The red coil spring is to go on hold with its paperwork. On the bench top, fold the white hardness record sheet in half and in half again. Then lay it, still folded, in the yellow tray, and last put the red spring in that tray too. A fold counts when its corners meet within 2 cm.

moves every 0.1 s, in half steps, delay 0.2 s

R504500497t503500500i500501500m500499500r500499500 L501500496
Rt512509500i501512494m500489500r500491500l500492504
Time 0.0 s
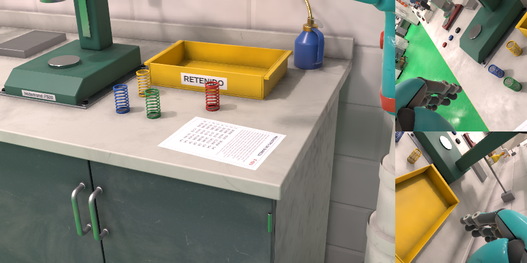C527 R552545555500600500409500541064t510492581i514569582m503570583r492570580l481569568e614537551 L496543488500600500591500459063t510508581i514431582m503430583r492430580l481431568e519519428

Rt510520500i502510495m500481500r500482501l499489505
Rt506528500i502509495m499485501r499481501l497481506 L502498498
Rt501535495i502508494m500481495r499480498l498481503
Rt500537486m501482494r500481495l502482501
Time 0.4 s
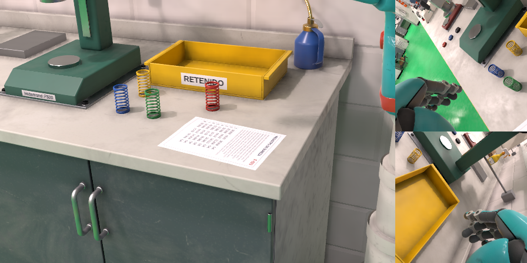C527 R552545555500600500409500541046t520510582i515577579m502554583r491554581l480557573e614537551 L496543488500600500591500459063t510508581i514431582m503430583r492430580l481431568e519519428

Rt500535476i501508494m501482492r502482493l506483498
Ri501508494m501485490r502484491l507484496
Ri500507494m500486488r502486489l506485494
Ri500507493m500488487r501487488l504489494
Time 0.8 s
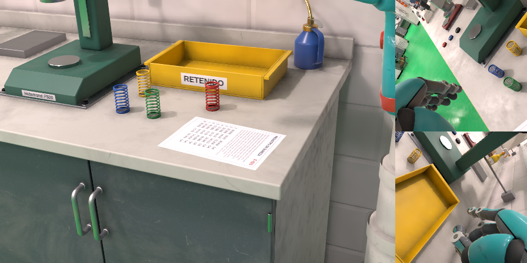C527 R552545555500600500409500541000t520551563i517585574m503532574r493531574l484534573e614537551 L496543488500600500591500459063t510508581i514431582m503430583r492430580l481431568e519519428

Rm500490486r502489486l503493495
Rm500494488r502493487l503497496
Rm500498491r501497490l503499497
Rm500501493r500500492l502499496
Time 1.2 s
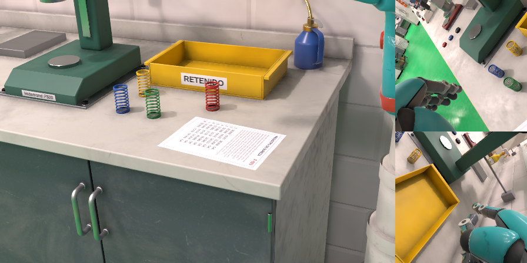C527 R552545555500600500409500541000t520555558i516590569m503519556r495516556l488521565e614537551 L496543488500600500591500459063t510508581i514431582m503430583r492430580l481431568e519519428

Rm500502494r500501494l502499496
Rm500503495r499502494l502498496
R505500495m500503495r499502495l501498495
R507500493m500503495r499503495l501498495
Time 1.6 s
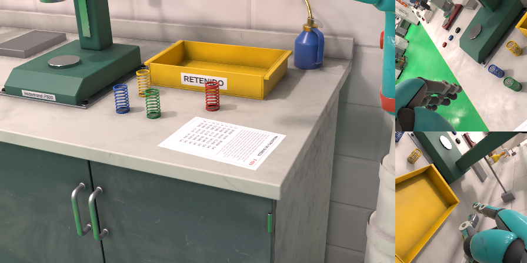C527 R552545555500600500409500541000t520555558i516590569m503521548r494518547l489520560e614537551 L496543488500600500591500459063t510508581i514431582m503430583r492430580l481431568e519519428

Rm500504496r500503495l501499495
Rm500504496r500504496l501499495
Rr500504496l501500495
Rm500501499r499503497l501500495
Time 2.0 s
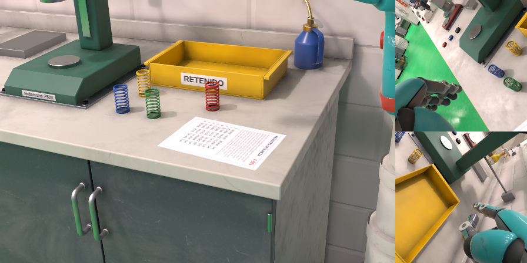C527 R552545555500600500409500541000t520555558i517591569m503526543r494522541l489518554e615536551 L496543488500600500591500459063t510508581i514431582m503430583r492430580l481431568e519519428

R503500495l501500495 L503502495500502500500
R497516484500498500500l500501495 L511516490500512500500
R491538471500496500500l500501495 L518532483502526500500
R484560454500494500500l500501495 L521542478502534500500
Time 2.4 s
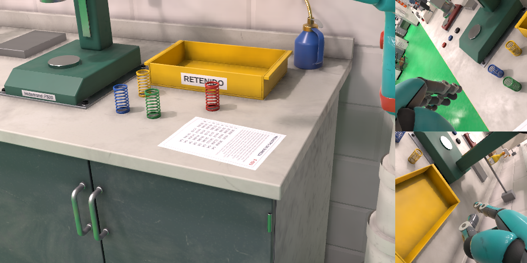C527 R552546554500600500409500541000t520555558i517591568m503527542r493524539l489518549e615536551 L497545488500600500590500456063t510508581i514431582m503430583r492430580l481431568e518520427

R481574442500492500500l500502495 L525546478500538500500
R476582437500490500500l500502496 L525548480500540500500
R476584437500490502500l500502496 L525550480502540500500
R475582435500490502500l500502496 L525550478502538500500
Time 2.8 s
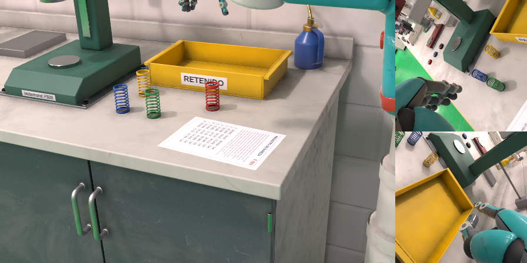C527 R548561543501600500407501536000t520555558i517591568m503527542r493525539l488520543e613543550 L502554484500600500575500434063t510508581i514431582m503430583r492430580l481431568e518527418

R479582431500490500500l499503496 L525548478500538500500
R482578426500490500500l499503496 L525548478500538500500
R487576421500490500500l499503497 L525548480502538500500
R493570418500490500500 L525548480502538500500
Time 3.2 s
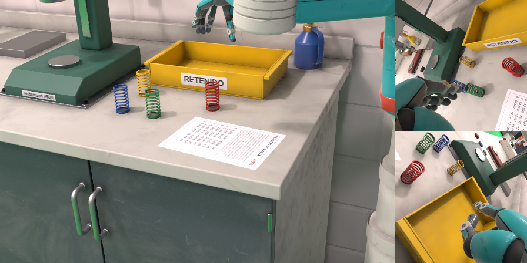C527 R542580527500600500404500528000t520555558i517591568m503527542r493525539l486523537e607557546 L507566480500600501551501414063t510508581i514431582m503430583r492430580l481431568e520533411

R498566413500490500500 L525548480500538500500
R501558409500488502500 L525548480500540500500
R507554406500488502500 L525548480500540500500
R515548404500488500500 L525548480502538502500e508512487
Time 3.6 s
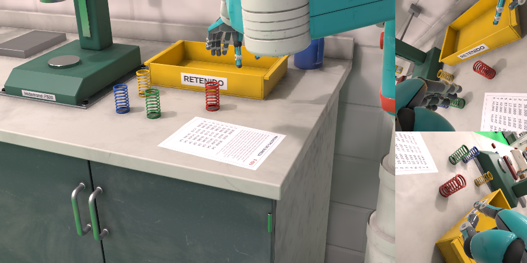C527 R541592511500600500402500521000t520555558i517591568m503527542r493524539l486525536e602570537 L511575476500600501528501404063t510508581i514431582m503430583r492430580l481431568e523537405

R519542402500488500500 L525548482502538500500
R520538401500488500500 L525548482500538500500
R522536401500490500500 L525548482500538500500
R524536401500490500500 L525548482500540502500
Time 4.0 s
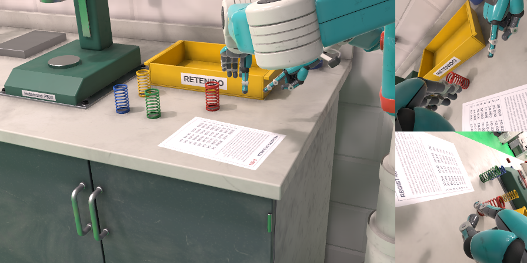C527 R545602491500600500401500513000t520555558i517591568m503527542r493524539l486525536e600580525 L516585472501600502500502400063t510508581i514431582m503430583r492430580l481431568e524540403

R525534403500488500500 L525548482500540502500
R521528420500490500500 L525548482500540500500
R516520439498492500500e487506468 L526548484500538500500
R511512466e486500488 L526546486500538500500
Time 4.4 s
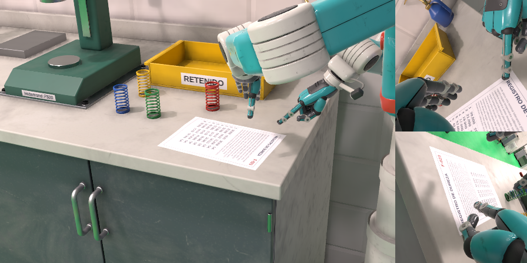C527 R550610469500600501400500505000t520555558i517591568m503527542r493524539l486525536e600585511 L522597468501600502469503405063t510508581i514431582m503430583r492430580l481431568e525545402

L524540486500534500500
R502500500500500500500 L517526491502522502500
R502498502
L504500499500502500500
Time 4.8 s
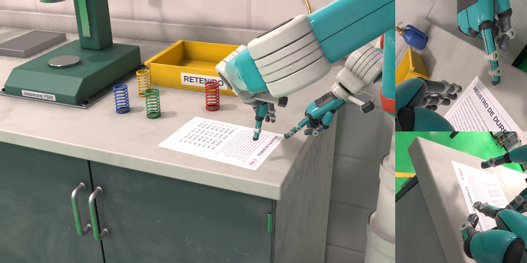C527 R550611466500600500400500503000t520555558i517591568m503527542r493524539l486525536e598585510 L525604466502600503451503413063t510508581i514431582m503430583r492430580l481431568e526548404

hold
hold
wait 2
R501500504 L504498501
hold
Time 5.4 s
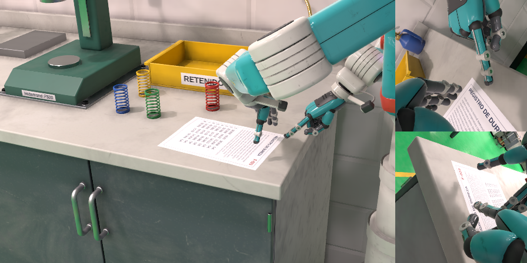C527 R550610466500600500400500503000t520555558i517591568m503527542r493524539l486525536e598585510 L525604465502600503450503413063t510508581i514431582m503430583r492430580l481431568e526549404

hold
hold
L504516501
L504532501
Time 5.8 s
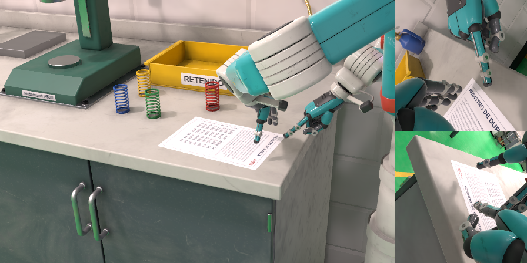C527 R550611467500600500400500503000t520555558i517591568m503527542r493524539l486525536e598585510 L525604465502600503450503413063t510508581i514431582m503430583r492430580l481431568e526549404

L502534502
L502528500
hold
L502504502
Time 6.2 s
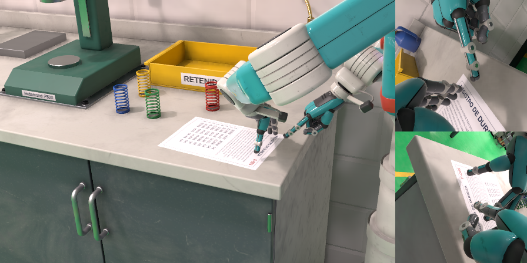C527 R550611467500600500400500503000t520555558i517591568m503527542r493524539l486525536e598585510 L526611465502600503450503413063t510508581i514431582m503430583r492430580l481431568e526552405

hold
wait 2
L502500500
L502504500
L504508501
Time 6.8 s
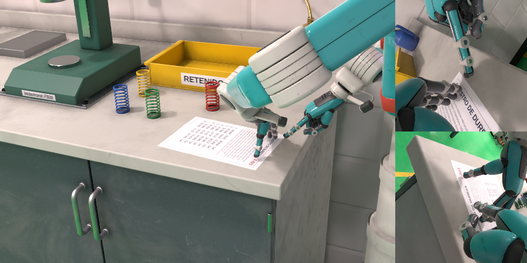C527 R550611467500600500400500503000t520555558i517591568m503527542r493524539l486525536e598585510 L525612465502600503450503413063t510508581i514431582m503430583r492430580l481431568e526552406

L504510501
L504510501
L502498502
L502498500
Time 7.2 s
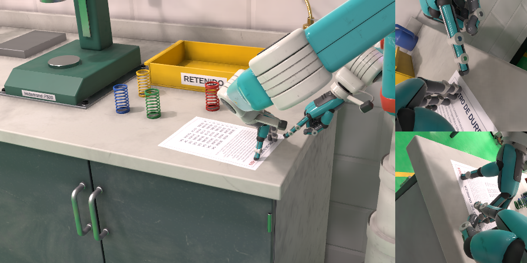C527 R550611467500600500400500503000t520555558i517591568m503527542r493524539l486525536e598585510 L526613466501600503450503413063t510509581i514431582m503430583r492430580l481431568e527553406

hold
hold
hold
hold
hold
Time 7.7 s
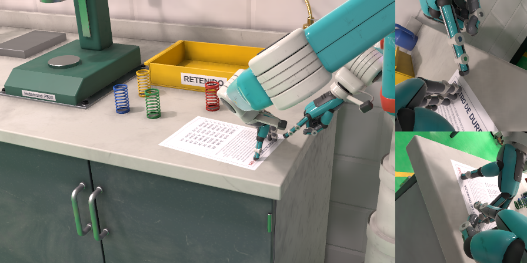C527 R550611467500600500400500503000t520555558i517591568m503527542r493524539l486525536e598585510 L525613466502600503450503413063t510508581i514431582m503430583r492430580l481431568e527553406

L502500500
L502502500t501499500
L502504500
L502506502
hold
L504504499
Lt501498501
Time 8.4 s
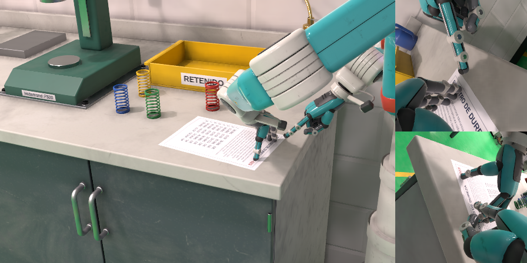C527 R550611467500600500400500503000t520555558i517591568m503527542r493524539l486525536e598585510 L525613466501600503450503413063t510509581i514431582m503430582r492430580l481431568e527553406

hold
Lt501497501
Lt502495501i500502500m500505500r500505500
Lt503490501
Lt503485501i500504500
